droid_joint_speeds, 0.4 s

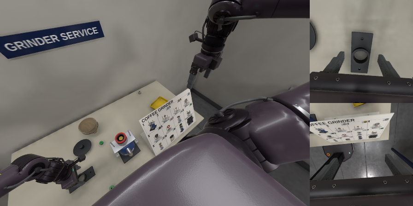R joints 28 141 -16 126 -77 47 112, 283 -425 464, 0 0 -100, 0 -100 0, 110. L joints 83 49 -121 102 -55 -12 -130, 408 242 62, 0 0 -100, -100 0 0, 78. Torso joints 805. Base. Camera 114 -47 751, 50 -39 -77, -62 -79 0

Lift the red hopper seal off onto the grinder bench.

[0.00, 0.00, 0.00, 0.00, 0.00, 0.00, 0.00, 0.00, 0.25, -0.34, 0.33, 0.32, -0.53, 0.14, 0.69, 0.29, 0.000, 0.000, 0.000, 0.000]
